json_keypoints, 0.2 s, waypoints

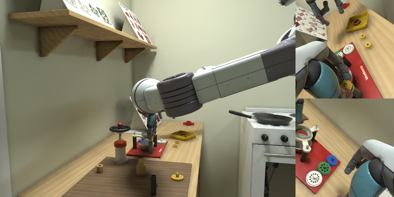R 728 -358 165, 0 0 -100, 93 38 0, 38, tips 22 18 153, 21 98 155, 8 54 93. L 732 -77 116, -1 2 -100, -20 98 2, 17, tips 21 -38 153, 34 -75 154, 9 -76 154. Base. Camera 281 1089 457, 37 -92 -12, -93 -37 -1
{"right": {"points": [728.2, -357.3, 285.4, 701.4, -368.6, 165.5, 754.7, -346.9, 165.3], "thumb": [21.5, 18.1, 153.4], "index": [21.4, 97.7, 154.9], "middle": [8.5, 54.4, 93.0]}, "left": {"points": [732.5, -79.1, 235.6, 727.9, -59.1, 115.9, 735.5, -95.6, 115.3], "thumb": [20.6, -37.9, 152.8], "index": [34.1, -75.1, 154.3], "middle": [9.1, -76.1, 154.2]}, "base": [0.0, 0.0, 0.000]}

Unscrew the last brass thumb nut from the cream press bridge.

{"right": {"points": [728.0, -357.8, 285.1, 701.3, -368.7, 165.1, 754.5, -346.3, 165.1], "thumb": [21.1, 18.8, 153.4], "index": [21.6, 97.1, 154.9], "middle": [8.4, 53.9, 92.6]}, "left": {"points": [731.6, -77.6, 235.0, 726.1, -67.2, 115.1, 736.7, -86.7, 115.0], "thumb": [22.8, -49.5, 149.9], "index": [32.8, -69.5, 152.6], "middle": [8.8, -70.2, 151.6]}, "base": [-0.1, -0.1, 0.000]}
